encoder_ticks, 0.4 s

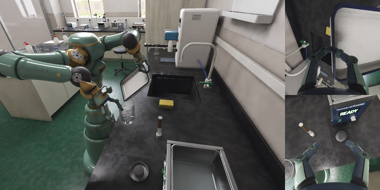R joints 48 115 -49 121 81 -39 124, 352 -425 1060, 68 -12 -72, -18 -98 0, 47, tips 0 -29 96, 0 29 97. L joints 111 -12 -87 71 -100 102 -89, 413 -131 1094, 41 18 -89, -89 -14 -44, 0, tips 0 4 95, 0 -4 96. Torso joints 380. Camera 504 -771 1378, -15 82 -55, 99 17 -1
2599,3361,1486,3422,2973,1602,3454,47,0,-29,96,0,29,97,3313,1913,1056,2857,907,3205,1033,0,0,4,95,0,-4,96,380

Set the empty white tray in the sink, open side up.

2598,3360,1486,3422,2970,1602,3455,48,0,-30,96,0,29,97,3398,1903,993,2990,859,3171,1115,0,0,-23,69,0,30,62,381
